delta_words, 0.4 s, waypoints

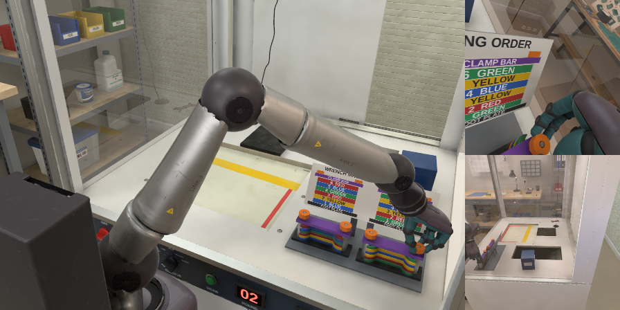R 414 606 683, 0 100 1, 99 0 16, 16, tips 7 32 123, 25 61 125, 6 65 125, -9 40 61, -21 39 55. Base. Camera 693, 0 49 87, 100 -1 0

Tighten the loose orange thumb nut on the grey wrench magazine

R right 1 up 1 near 2 tipnear 1 cw 29 close 13t514509498i497496499m499494498r500501496l500501497 B500500499
